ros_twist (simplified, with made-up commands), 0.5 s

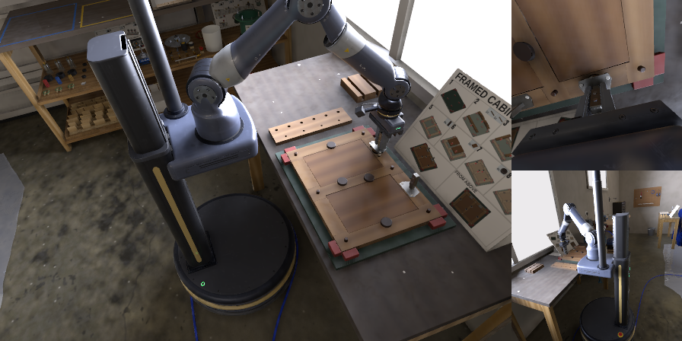R 536 -215 61, -1 0 -100, 1 100 0, 15. Base. Camera -22 -867 846, 14 66 -74, 94 -31 -10

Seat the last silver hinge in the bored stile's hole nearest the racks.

twist: {linear: {x: -0.001, y: -0.001, z: -0.012}, angular: {x: 0.00, y: 0.00, z: 0.00}}
gripper: {position: 0.000}
cmd_vel: {linear: {x: 0.000, y: 0.000}, angular: {z: 0.000}}
